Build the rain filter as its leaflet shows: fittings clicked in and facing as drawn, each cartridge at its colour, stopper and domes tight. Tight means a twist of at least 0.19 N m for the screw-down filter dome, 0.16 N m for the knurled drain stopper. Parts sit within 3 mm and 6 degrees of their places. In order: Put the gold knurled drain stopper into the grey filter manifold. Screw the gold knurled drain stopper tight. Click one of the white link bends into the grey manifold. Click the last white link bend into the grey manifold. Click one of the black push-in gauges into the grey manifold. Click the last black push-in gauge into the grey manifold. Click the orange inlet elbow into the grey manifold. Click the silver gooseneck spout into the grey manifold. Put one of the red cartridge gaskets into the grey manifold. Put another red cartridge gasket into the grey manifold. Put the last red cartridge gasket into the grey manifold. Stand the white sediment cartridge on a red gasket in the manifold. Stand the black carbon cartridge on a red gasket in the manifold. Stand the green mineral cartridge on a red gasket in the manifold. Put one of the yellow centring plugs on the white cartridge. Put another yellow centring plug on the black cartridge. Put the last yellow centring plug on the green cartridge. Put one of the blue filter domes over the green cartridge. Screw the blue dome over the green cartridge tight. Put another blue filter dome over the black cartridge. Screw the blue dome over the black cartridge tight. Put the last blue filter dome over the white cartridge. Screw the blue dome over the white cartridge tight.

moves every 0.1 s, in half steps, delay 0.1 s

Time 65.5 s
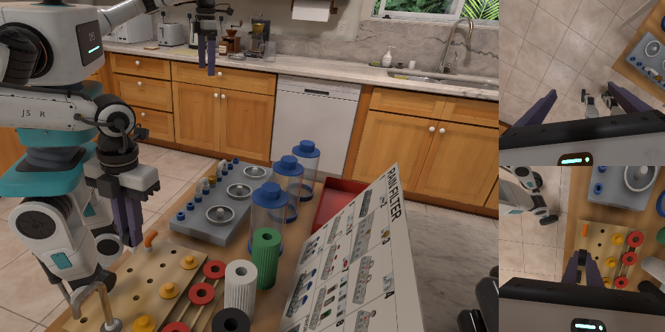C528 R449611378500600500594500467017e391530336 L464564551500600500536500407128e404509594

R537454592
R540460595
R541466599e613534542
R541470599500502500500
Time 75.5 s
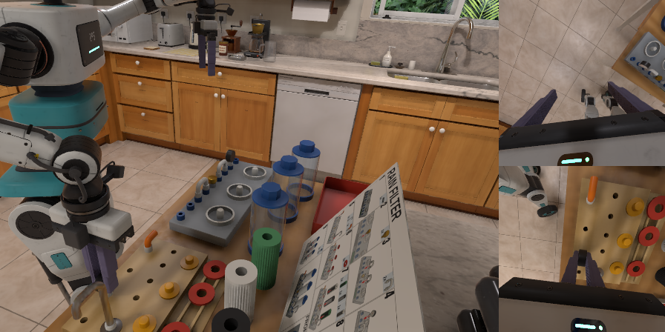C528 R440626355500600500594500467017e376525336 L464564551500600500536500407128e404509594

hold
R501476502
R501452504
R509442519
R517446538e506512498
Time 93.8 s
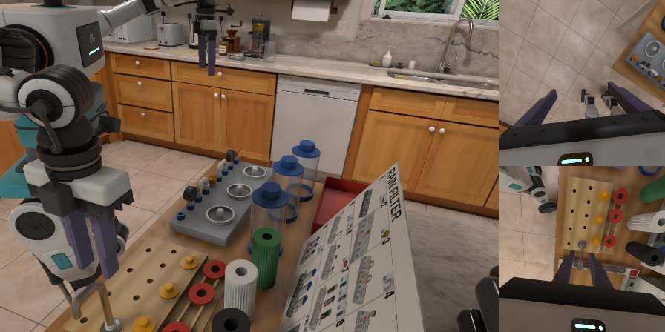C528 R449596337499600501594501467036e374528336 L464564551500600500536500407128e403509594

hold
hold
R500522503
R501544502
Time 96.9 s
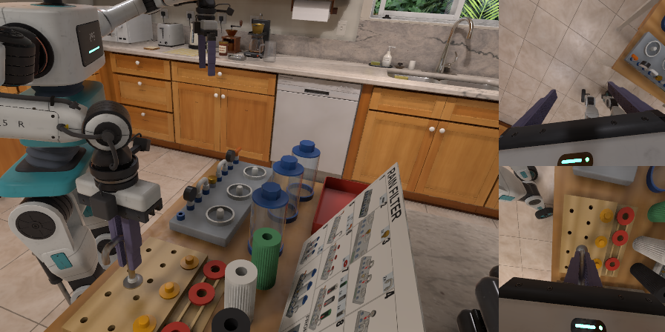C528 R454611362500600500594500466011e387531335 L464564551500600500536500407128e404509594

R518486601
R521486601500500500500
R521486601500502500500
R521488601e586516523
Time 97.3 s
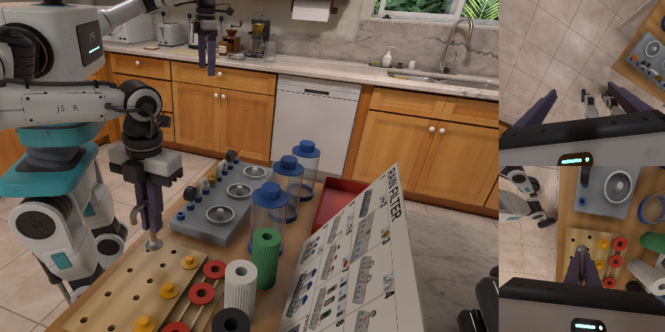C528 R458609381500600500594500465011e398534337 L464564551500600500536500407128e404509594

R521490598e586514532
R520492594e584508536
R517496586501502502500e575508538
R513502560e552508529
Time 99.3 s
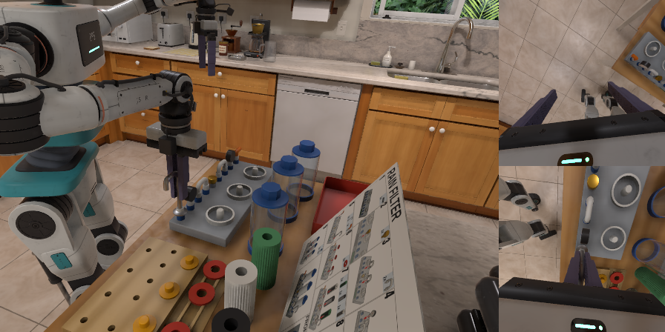C528 R464612411499600500593500464011e425540348 L464564551500600500536500407128e404509594

R499518498
R499520498
hold
hold
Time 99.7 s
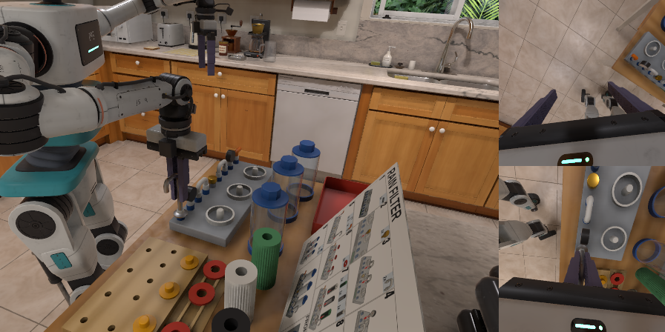C528 R465613411500600500593500464011e425541348 L464564551501600500536499407128e404509594

R499508498
R499500498
R499498498
R499496498
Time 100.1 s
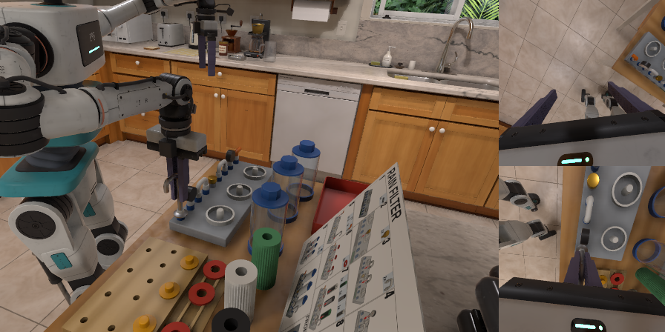C528 R465613411500600500593500464011e424541348 L464564551500600500536500407128e403509594

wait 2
R499500498500500503525
hold
R499502498
hold
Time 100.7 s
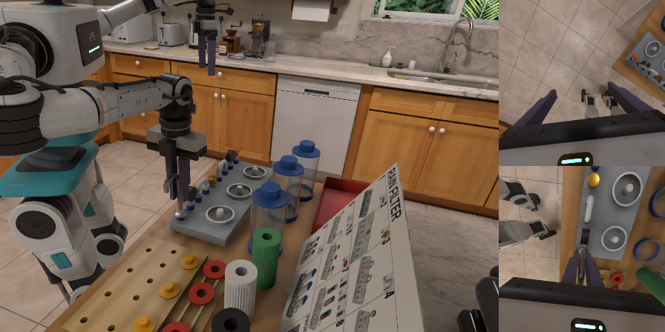C528 R464613411499600500593501464028e424541348 L464564551500600500536500407128e404509594

hold
hold
hold
hold
R501472502500500500525
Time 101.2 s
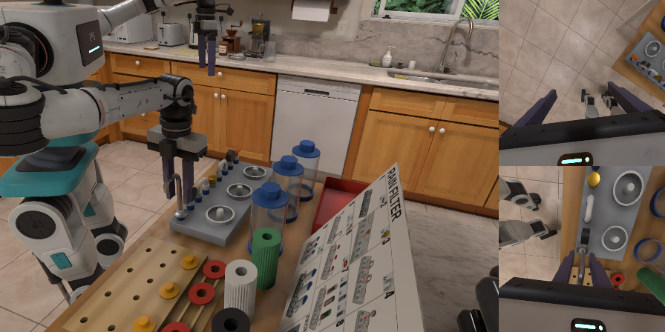C528 R464613411499600500593501464036e425541348 L464564551500600500536500407128e404509594

R501444502
R500420500
R499412498500498500500
R495440491500486500500
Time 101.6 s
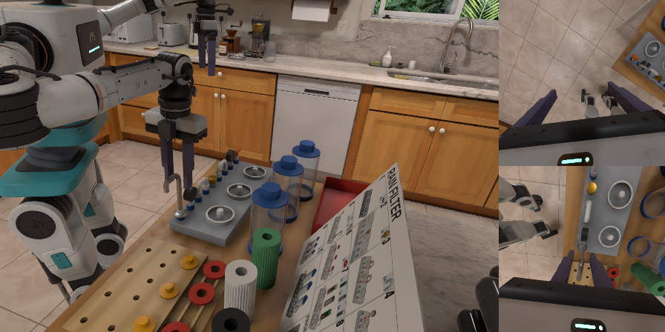C528 R464599411499600500593501464050e425538348 L464564551500600500536500407128e404509594

R492480478500474500500
R487508458500468500500
R487522442500464500500
R491534431500464500500
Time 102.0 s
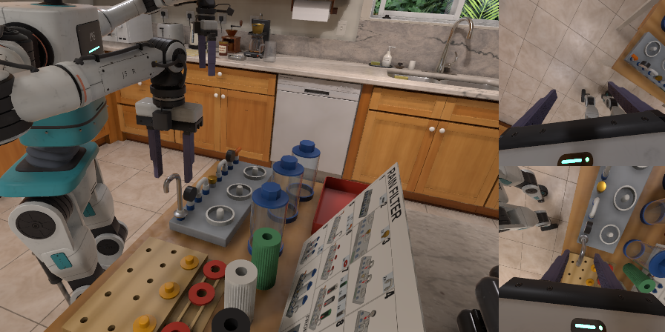C528 R462596405499600500598500483061e420536345 L464564551500600500536500407128e404509594

R497540426500464500500
R508544424500464500500
R521548426500464500500
R537550433500464500500
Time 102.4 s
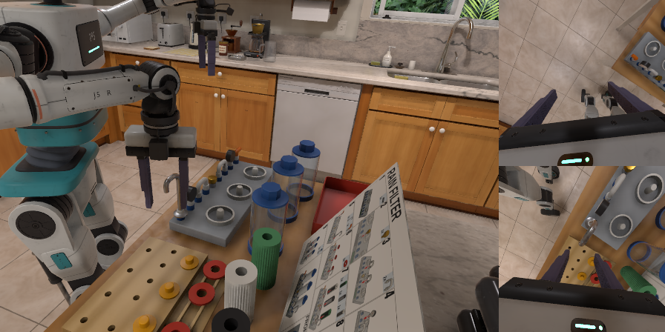C528 R463605389499600500599501510061e408536339 L464564551500600500536500407128e404509594

R550550441499464498500
R559548452499464498500
R566544464499464498500
R571540475500464497500e550512521
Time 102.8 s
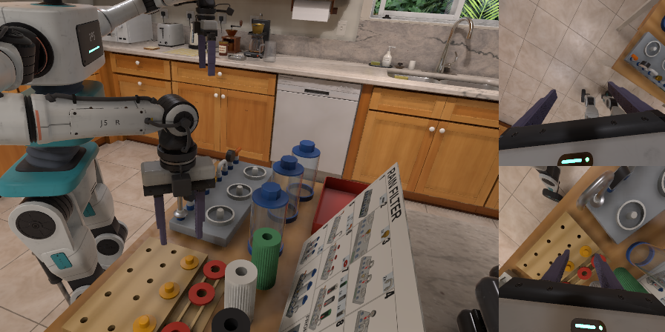C528 R474615376499600500593501537061e408537340 L464564551500600500536500407128e403509594

R571536484500464497500
R562526492500464497500
R547522499500466500500
R528516502499476498500
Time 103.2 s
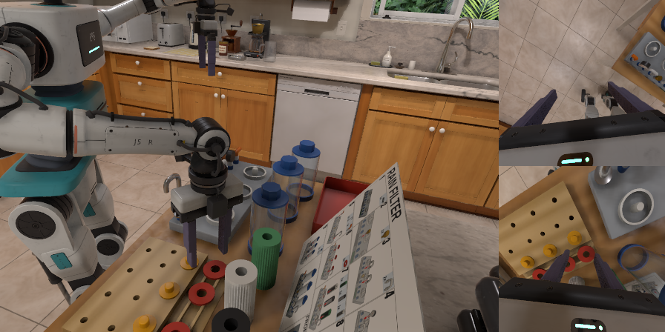C528 R488623373499600501580501560061e419540345 L464564551500600500536500407128e403509594

R513510502500486497500
R503506500500492497500
hold
hold
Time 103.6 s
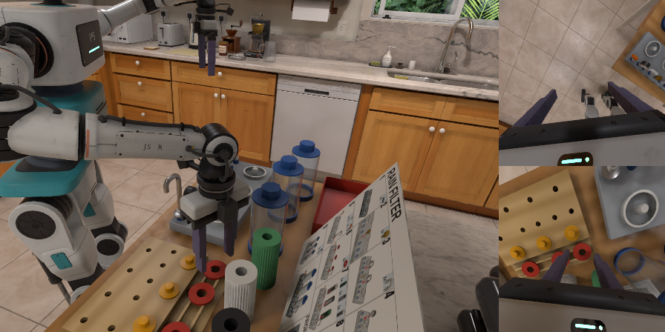C528 R490625373500600500573500568061e422542346 L464564551500600500536500407128e404509594

hold
R498514501
R500528503
R500532503
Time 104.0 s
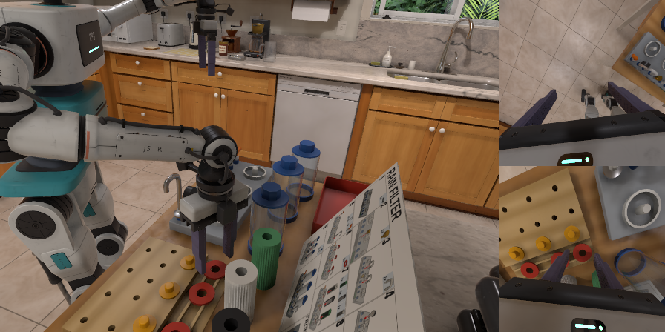C528 R490627373500600500573500568061e422542346 L464564551500600500536500407128e404509594

R500528500
R500516500
hold
hold
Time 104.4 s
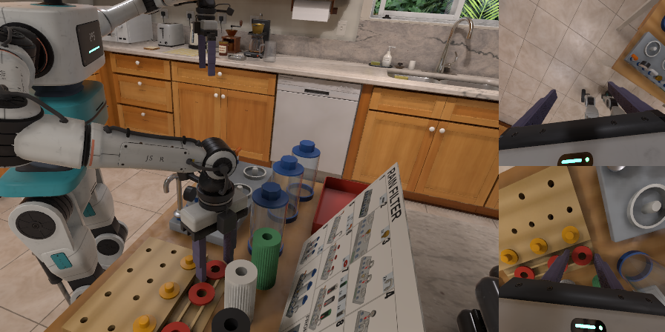C528 R490631374500600500573500568061e423544347 L464564551500600500536500407128e404509594

R500500500500500500460
R500500500500500500460
R500500500500500500460
hold
R500500500500500500460
R500500500500500500490
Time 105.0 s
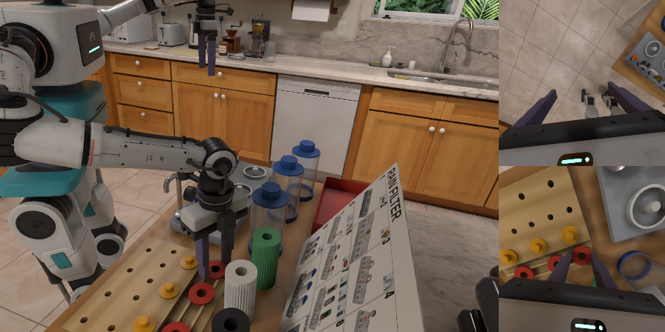C528 R490631374500600500573500568047e423544347 L464564551500600500536500407128e404509594

R500500500500500500490
R500500500500500500490
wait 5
R501478504
R502456511
R508448533
R513452560
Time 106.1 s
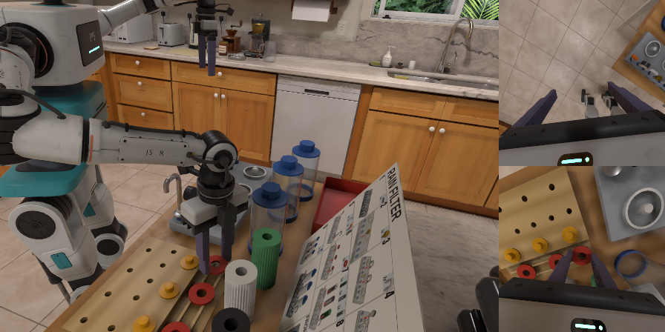C528 R490625375500600500573500568047e423542347 L464564551500600500536500407128e404509594

R518462582500502503500e543490529
R522472592e551494538
R523480597
R521488598
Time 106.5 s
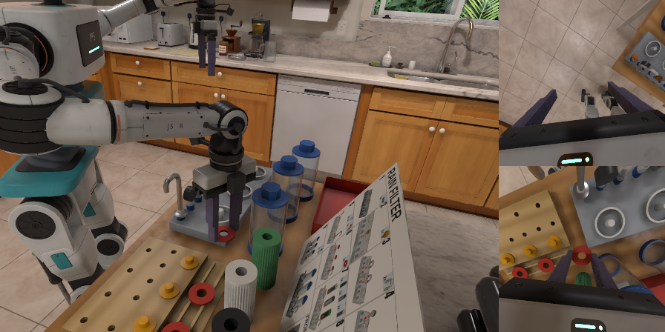C528 R494618391499600500574501567047e431541352 L464564551500600500536500407128e404509594

R521490601
R523494602502500499500
R524498601
R523498599500502497500
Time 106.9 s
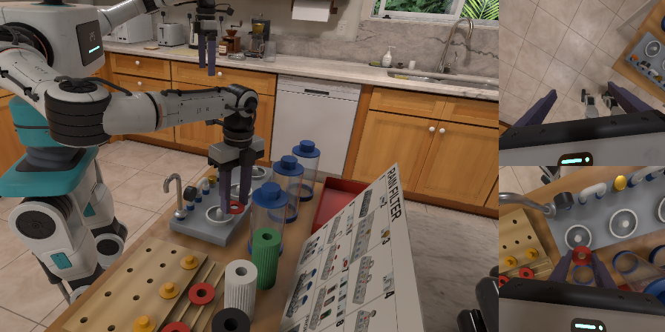C528 R499616413499600500574501567047e442543364 L464564551500600500536500407128e404509594

R521500601e544500573
R521502601e544500581
R521502601e539500585
R524502601
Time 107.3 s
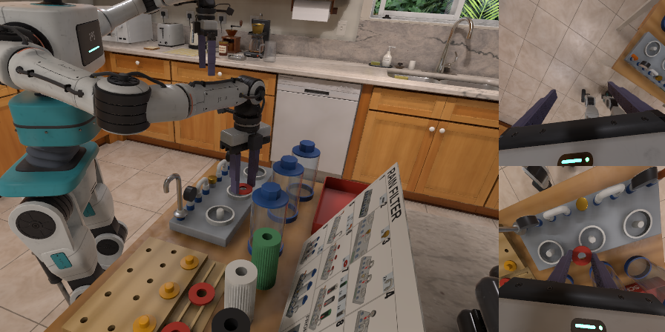C528 R504616435499600500575500567047e452544381 L464564551500600500536500407128e404509594

R524504601
R523506599502502499500
R520506596
R519506589
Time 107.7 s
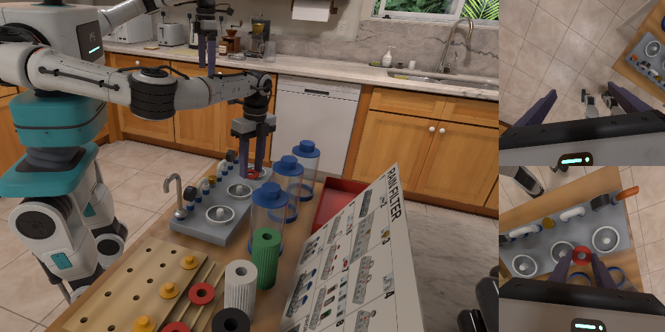C528 R509617457499600500575500566047e458545402 L464564551500600500536500407128e404509594

R515508566
R510510539
R504508517
hold
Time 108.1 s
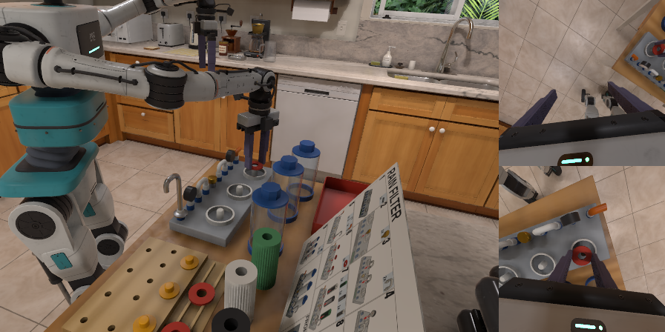C528 R512619472500600500575500566047e459546419 L464564551500600500536500407128e404509594

hold
hold
R500510500500502503500
R500520500
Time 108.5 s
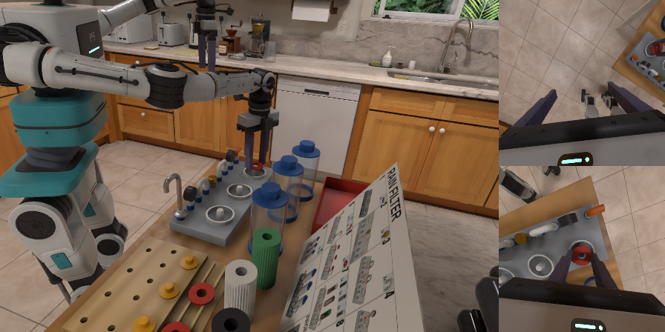C528 R512619472500600501575499566047e459546419 L464564551500600500536500407128e404509594

R500522500
R502518499
R500512500
hold
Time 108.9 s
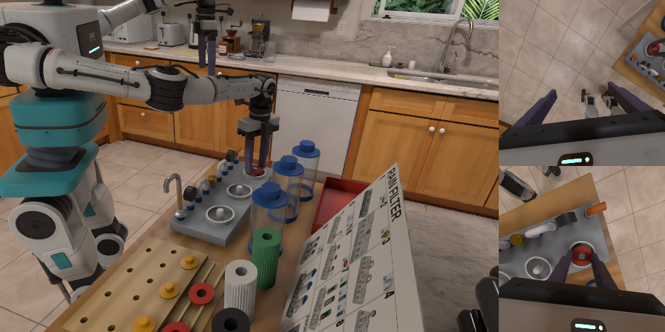C528 R512623472499600501576501565047e458548421 L464564551500600500536500407128e404509594

hold
hold
R502500499500500500514
hold
hold
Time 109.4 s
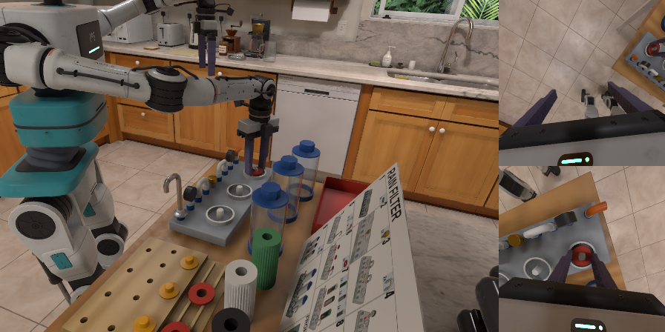C528 R512624472499600501576500565047e458548421 L464564551500600500536500407128e404509594

hold
hold
hold
hold
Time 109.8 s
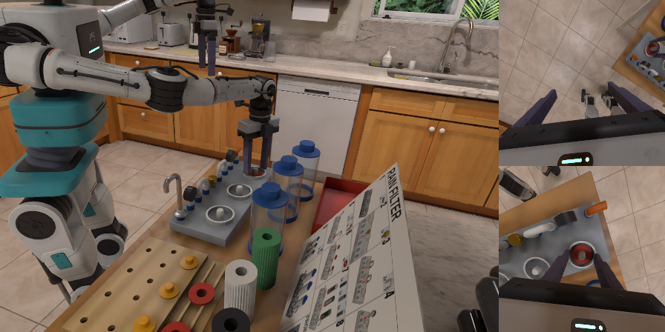C528 R512624472499600501576500565061e458548421 L464564551500600500536500407128e404509594

hold
R496482495500498500500
R491464487500496500500e505476466
R482462460500496500500
R472472434500496500500
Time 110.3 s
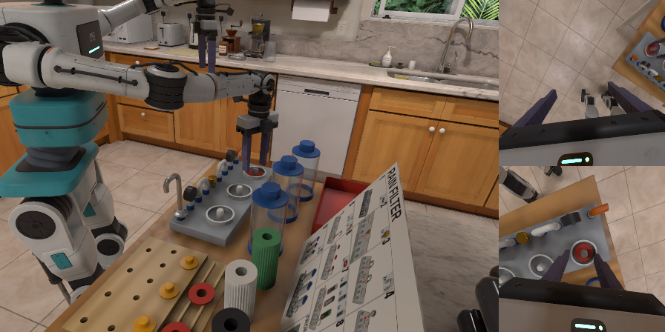C528 R511619470500600501575500567061e459546418 L464564551500600500536500407128e404509594

R466484413500496500500
R466490403501496502500
R465498398500496503500
R466502397500496503500
